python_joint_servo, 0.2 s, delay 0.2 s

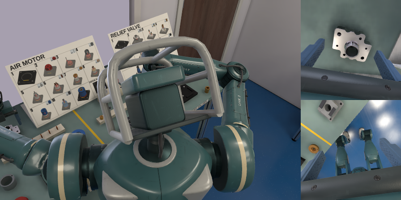R joints 98 20 -76 110 -77 103 -88, 352 -27 242, 0 0 -100, 0 -100 0, 110. L joints -61 116 26 67 -61 62 -161, 444 575 46, 0 0 -100, 50 -86 0, 101. Torso joints 405. Base. Camera -308 74 920, 71 -11 -70, -11 -99 5
right.servo_j([1.717, 0.355, -1.325, 1.921, -1.335, 1.797, -1.530])
right.gripper.move(0.110)
left.servo_j([-1.056, 2.018, 0.449, 1.172, -1.066, 1.090, -2.819])
left.gripper.move(0.101)
torso.move(0.405)
base.move(0.000, 0.000, 0.000)

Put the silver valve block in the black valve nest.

left.servo_j([-1.141, 2.036, 0.464, 1.152, -1.036, 1.031, -2.838])
